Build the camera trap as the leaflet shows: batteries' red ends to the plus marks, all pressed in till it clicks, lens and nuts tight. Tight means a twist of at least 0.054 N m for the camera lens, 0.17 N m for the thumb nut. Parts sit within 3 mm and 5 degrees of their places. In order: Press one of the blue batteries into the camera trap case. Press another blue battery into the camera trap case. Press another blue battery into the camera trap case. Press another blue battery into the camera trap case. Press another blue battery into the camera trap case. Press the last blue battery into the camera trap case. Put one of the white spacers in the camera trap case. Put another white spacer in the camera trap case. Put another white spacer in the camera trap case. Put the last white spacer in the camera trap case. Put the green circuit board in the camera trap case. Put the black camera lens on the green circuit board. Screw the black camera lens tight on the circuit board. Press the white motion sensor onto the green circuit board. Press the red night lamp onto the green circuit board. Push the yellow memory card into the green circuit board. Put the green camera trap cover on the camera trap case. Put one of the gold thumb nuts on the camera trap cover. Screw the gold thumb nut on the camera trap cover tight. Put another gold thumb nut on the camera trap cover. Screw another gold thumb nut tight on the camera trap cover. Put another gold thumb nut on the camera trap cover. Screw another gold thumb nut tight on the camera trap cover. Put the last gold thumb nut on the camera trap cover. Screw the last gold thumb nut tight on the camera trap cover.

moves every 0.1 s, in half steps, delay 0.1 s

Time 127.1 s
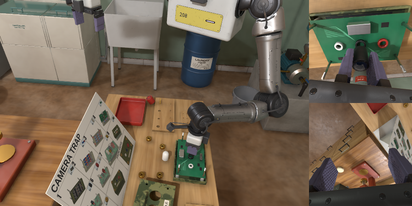C539 R438587468501600502584500445094e411576536 L545684406500600500537500593027e620644432

hold
hold
hold
L498504502
L496510502
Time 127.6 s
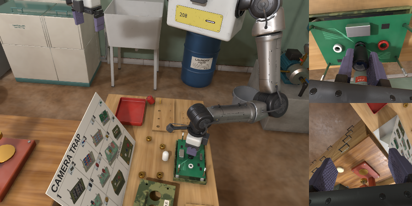C539 R438587468501600502584500445094e411576536 L545685406500600500537500593027e620644432

L496512503
L498510502
L500508502
hold
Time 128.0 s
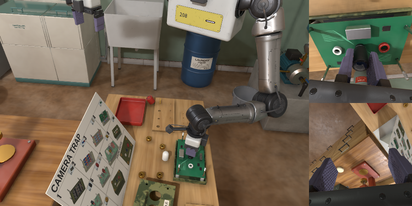C539 R438587468501600502584500445094e411576536 L545686406500600500537500593027e619644433

hold
L500506502500550502500
L498506502500600502500e520468448
L500506502500626500500
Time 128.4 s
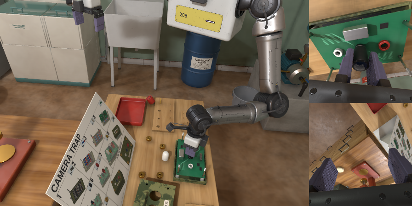C539 R438588468501600502584500445094e411576536 L545686405500600500565500576027e621641428

L500506502500626500500
L500506502500628500500
L500506502500628500500
L500506502500628500500
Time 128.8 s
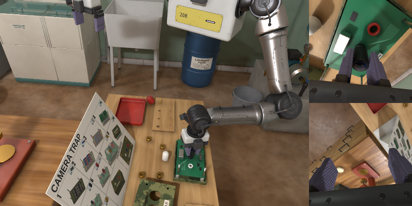C539 R438587468501600502584500445094e411576536 L547686403500600500600500497027e623633417

L500506502500628500500e504458452
L500504500500628500500
L502504500502628500500
L500504502500628500500
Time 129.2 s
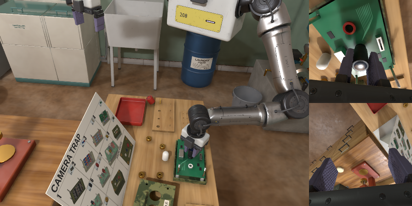C539 R438587468501600502584500445094e411576536 L546686400500600500560500420027e624625408

L500502502500628500500
L500502502502630500500
L500502502500628500500
L500502502500626500500
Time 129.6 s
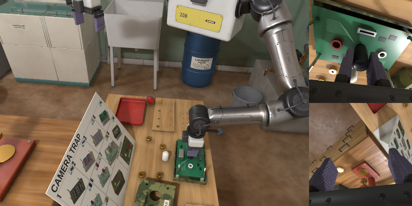C539 R438587468501600502584500445094e411576536 L543686399500600500474500403027e622619402

L500502502500626500500
L500504502500628500500e487464472
L500504502500628500500
L500504502500626500500
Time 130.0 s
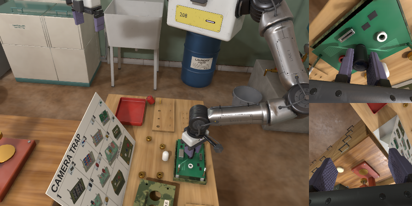C539 R438587468501600502584500445094e411576537 L540686401500600500408500460027e620612396

L500504500500626500500
L500504502500628500500
L500504502500628500500
L500504502500626500500
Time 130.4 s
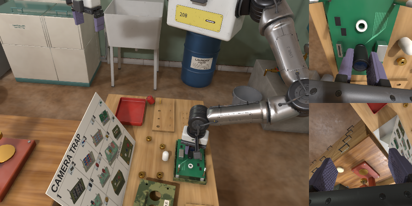C539 R438587468501600502584500445094e411576537 L540686404500600500412500547027e617606392

L500504502500626500500
L502504502500626500500
L502504502500620500514
L502504502500578500508
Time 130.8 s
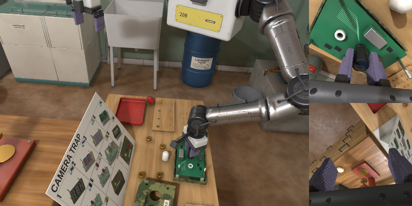C539 R438587468501600502584500445094e411576537 L543687406500600500480500598027e614600389

L502504502500532500500
hold
hold
L500500500
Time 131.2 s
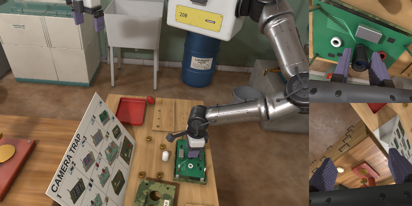C539 R438587468501600502584500445094e411576537 L543687406500600500494500600035e613599388

hold
hold
hold
L500500500500450500500
L500500500500400500500e511520509
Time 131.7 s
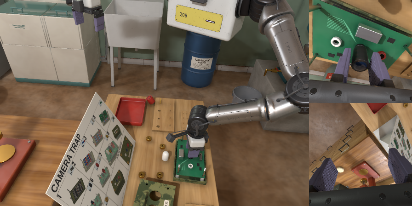C539 R438587468501600502584500445094e411576537 L543687406500600500482500598035e614600389

L500500502500374500500
L498500500500374500500
L498500500500372500500
L500502500500372500500
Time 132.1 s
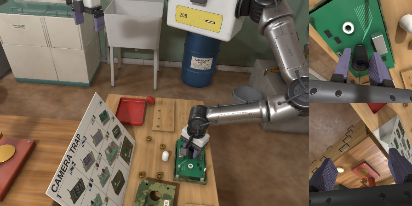C539 R438587468501600502584500445094e411576536 L540687404500600500412500548035e617606392

L500502500500372500500
L500500500500374498500
L500500498500374498500
L500500498500374500500
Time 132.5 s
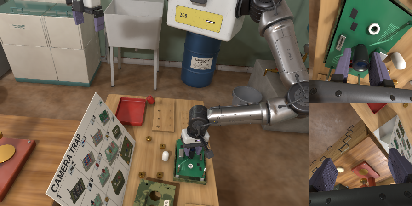C539 R438587468501600502584500445094e411576536 L540687401501600501408501461035e620612397

L500502500500374500500
L498500500500374500500e507528523
L498500502500372500500
L498500502498372500500
